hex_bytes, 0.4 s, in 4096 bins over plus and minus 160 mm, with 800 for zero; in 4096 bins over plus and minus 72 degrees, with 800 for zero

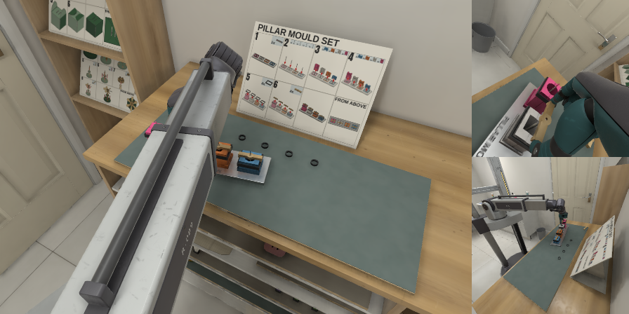R -154 569 642, -2 100 -1, -96 -2 26, 37, tips 15 7 122, 15 85 123, 7 32 69, -8 29 65, -17 31 56. Base. Camera 710, -2 74 67, 100 3 0

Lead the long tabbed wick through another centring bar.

7FB8058C97FB8067F9C477F07FB801800800800800800800800800800800800800800800800
